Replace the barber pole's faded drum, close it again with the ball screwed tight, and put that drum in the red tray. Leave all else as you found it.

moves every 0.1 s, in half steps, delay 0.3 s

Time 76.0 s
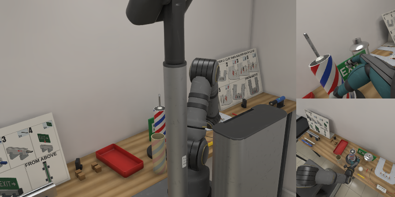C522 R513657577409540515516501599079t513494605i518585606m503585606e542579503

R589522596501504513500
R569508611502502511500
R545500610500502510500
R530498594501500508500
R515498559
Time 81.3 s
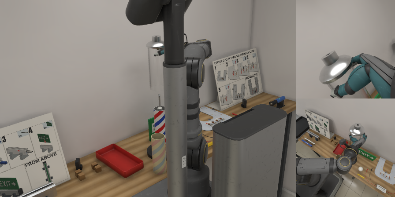C522 R503578578405527515517502599069t512500605i517582606m503581605e525568470

hold
R504530505
R507562507
R508594506
R506606502
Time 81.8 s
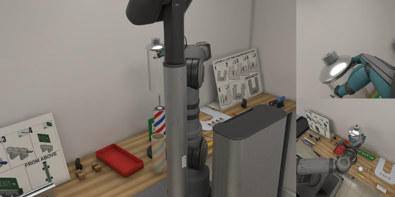C522 R502580577405527515516502599069t513500605i517582606m503581605e525568469

R506616499
R504622501
R504626501
R503626502
R503620500
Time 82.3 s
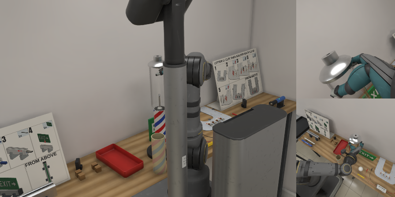C522 R503599578405527515516502599069t513500605i517582606m503581605e526568474

R503606500t503545491
R501570498
hold
hold
hold
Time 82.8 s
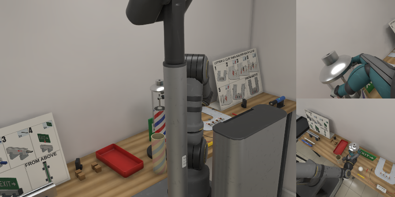C522 R504628578405527515516502599069t512500605i517582606m503581605e530570486

hold
R496506502498500499500
R491516503497500500500
R491530503
R493540503
R499548502e519512533
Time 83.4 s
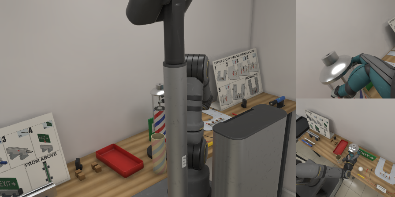C522 R504630578405527515516502599069t512500605i517582606m503582605e531571489

R500550500
R502536501
hold
R500502500
hold
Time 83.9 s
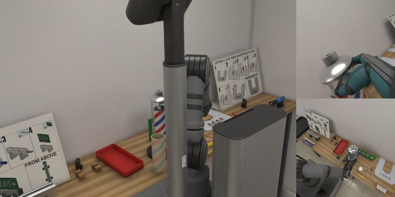C522 R503639578405527514516503599069t511500605i517582606m503582605e534573495

hold
hold
R499506502
R499512502
R500518503
R500516503
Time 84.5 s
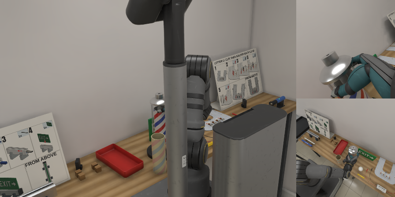C522 R503641578405527514516503599069t511500605i517582606m503582605e535574497

R502512501
hold
hold
hold
R499500502t504535496i500478501m500487499
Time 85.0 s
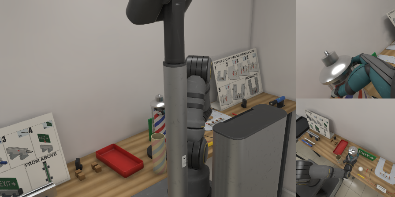C522 R503645578405527514516503599069t512500605i517582606m503581605e536575499

R502500501t501512500i500493501m500496500
Rt500499500i500501500m500501500
Rm500502500
Rt500499500i500502500m500502500
Rt500499501i500502500m500502500
Rm500502500
hold
R506500499t500499500i500501500m500503500
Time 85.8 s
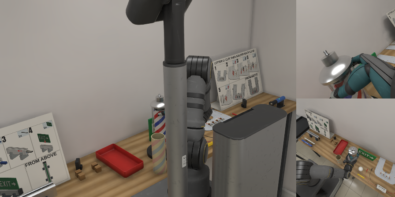C522 R503645578405527514516503599075t511497604i517585606m503583605e536575499

R535500495t501495498i500503499m500504500
R570500490t502494498i500503499m501504500
R600500487500498497500t501496499
R602500486497492491500t501500500i500499500m501498500
R568506496490466469500t500502501
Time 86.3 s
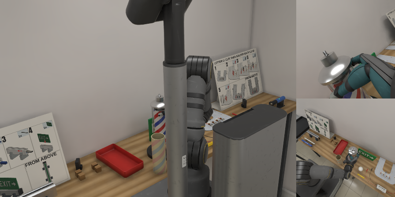C522 R505645578405527514516503599081t511494604i517587605m502587605e536575499

R526516508481440443500t500504501i500498501
R504540525479422422500i500498501m500498500
R509562536484418411500t500503501i500497501m500498500
R528584544494420408500t500505501i500496501m500499500
R542594551499420407500t500512502i500492501m500497500
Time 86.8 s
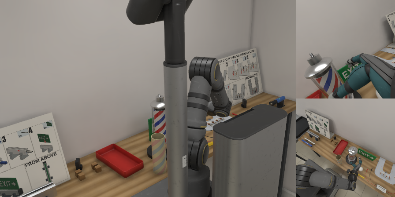C522 R522647575409542497500507600081t513492604i517587605m504587605e541577501

R547596555508422405500t500501500i500499500m499500500
R542592556512422406500t500509501i500496501m500495500
R534578553519428413500t500495499i500504499m500499500
R527560548521436424500t500505500i500497500m500497500
R519534533517456451500t500494499i500503499m500501500
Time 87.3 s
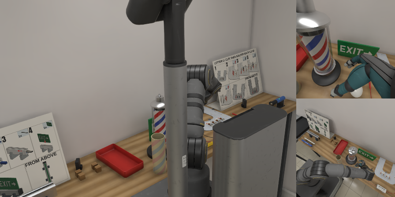C522 R529664581463582455457528586069t513501606i517580606m504584605e536589518

R509514516510478475500t500495499
hold
hold
hold
hold
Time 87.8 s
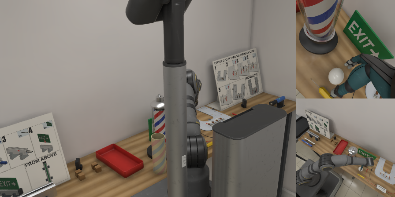C522 R539680591533588465442548566071t513498605i517582606m503582605e527596524

hold
R500500497
hold
hold
R500500500
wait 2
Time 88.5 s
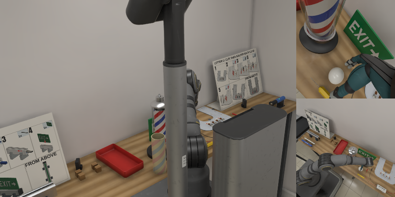C522 R539680591533588466442548566074t512496605i517583606m503583605e527595524

R503526502
R506550502
R506568502
R504562501
R503542500
R501522498
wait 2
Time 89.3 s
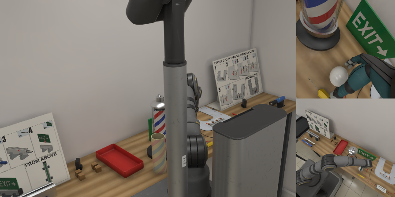C522 R540690591534588466442548566074t512496605i517583606m503583605e528600527

hold
Rt500502500i500498500m500497500
Rt500508500i500493500m500492500
Rt500511500i500489500m500488500
Rt500510500i500490500m500488500
Rt500510500i500490500m500488500
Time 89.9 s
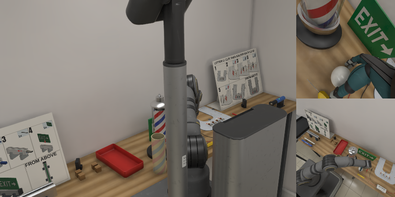C522 R540692591533588466442548566072t513497605i517581606m503581605e528601527

Rt500510500i500490500m500488500
Rt500510500i500490500m500498500
Rt501513499i500493499m500496499
Rt502530493i500484496m500491497
Rt504542485i500475492m500486495
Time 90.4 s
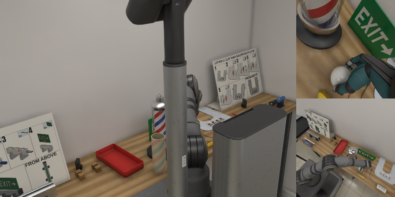C522 R540692591533588466442548566046t513509605i517568606m503566606e528601527

hold
Rt504542483i499470491m501482494
Rt504542484
Rm501482495
hold
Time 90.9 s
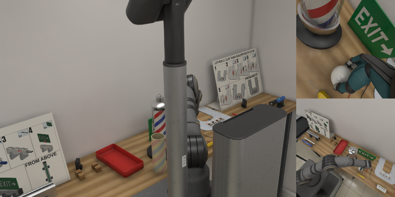C522 R540692591533588466442548566042t513512605i519567605m503566605e528601527

hold
R500470500
R500438503500496500500
R499402502500482500500
R497384498500464500500t504542484i498472492
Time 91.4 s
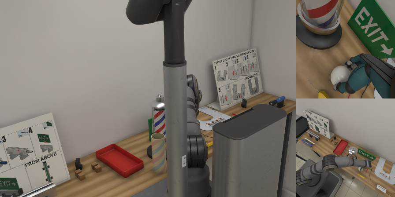C522 R540692591533588466442548566042t513511605i519566605m503565605e528601527

R493370493498444499500
R490360486498428499500
R486352478498418499500
R478348472500412500500
R468350468500410500500
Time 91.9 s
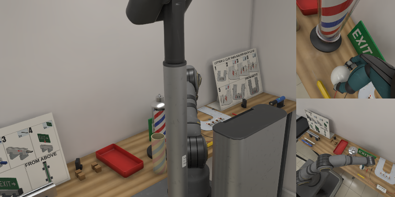C522 R540670590541588475428548551042t513511605i518566605m503565605e528593522

R458356466498406499500
R446364462497400500500
R434372459497396500500
R421384452497390500500
R415396448498388499500
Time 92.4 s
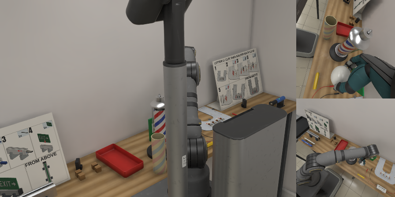C522 R535638585548587506413548495042t513511605i518566605m503565605e528583513

R408412450498386499500
R408430460500386500500
R420456481497386500500
R438484501499394502500
R459516510498424499500
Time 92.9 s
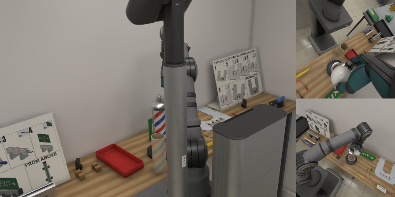C522 R518614577528587540446548431042t513511605i518566605m503565605e524577505

R474536509500458500500
R486532502500484500500
hold
hold
hold
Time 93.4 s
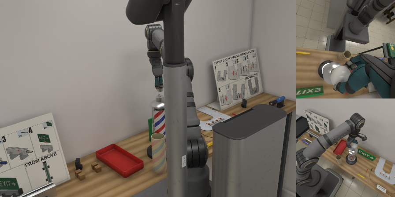C522 R506614579501588548495548412042t513511605i518566605m503565605e521578505

hold
hold
hold
R500498503
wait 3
R500500500
R498502499
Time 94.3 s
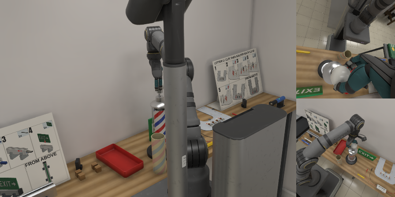C522 R505615579500588548496548412042t513511605i518566605m503565605e521578505

R497506498
R497508498
R497508500
R499510502
R500510500
R500512500
